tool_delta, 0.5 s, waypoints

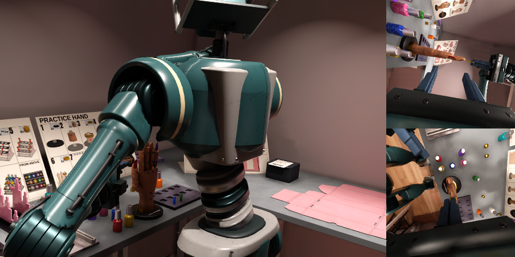R -138 246 1179, -2 100 2, -80 -3 60, 2. L -172 344 1046, 26 0 97, 0 -100 0, 56. Base. Camera 527, 1 18 98, 100 -7 0

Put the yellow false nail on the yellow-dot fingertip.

R501499513500500500498 L500500500
